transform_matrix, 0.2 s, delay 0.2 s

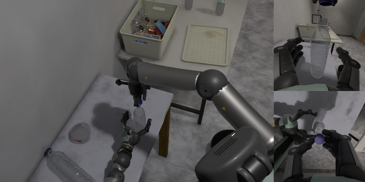R 661 27 268, 4 -3 -100, 85 -53 5, 26, tips 0 -22 146, 23 16 146, 0 22 148, -23 16 146. L 647 46 145, 76 -64 0, -64 -76 0, 97, tips 0 59 145, 23 -55 147, 0 -55 147, -23 -56 147. Camera -94 285 1296, 61 -20 -77, -38 -92 -6
right matrix: 0.529 0.848 0.041 0.661 0.849 -0.528 -0.029 0.027 -0.003 0.051 -0.999 0.268; gripper: 0.026; thumb: 0.000 -0.022 0.146; index: 0.023 0.016 0.146; middle: 0.000 0.022 0.148; ring: -0.023 0.016 0.146
left matrix: -0.004 -0.645 0.764 0.647 0.002 -0.764 -0.645 0.046 1.000 -0.001 0.005 0.145; gripper: 0.097; thumb: 0.000 0.059 0.145; index: 0.023 -0.055 0.147; middle: 0.000 -0.055 0.147; ring: -0.023 -0.056 0.147

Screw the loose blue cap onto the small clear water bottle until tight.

right matrix: 0.529 0.848 0.041 0.660 0.849 -0.528 -0.029 0.027 -0.003 0.051 -0.999 0.268; gripper: 0.011; thumb: 0.000 -0.018 0.145; middle: 0.000 0.014 0.146
left matrix: -0.003 -0.644 0.765 0.661 0.001 -0.765 -0.644 0.034 1.000 -0.001 0.003 0.146; gripper: 0.089; thumb: 0.000 0.055 0.145; index: 0.023 -0.052 0.147; middle: 0.000 -0.053 0.147; ring: -0.023 -0.054 0.147
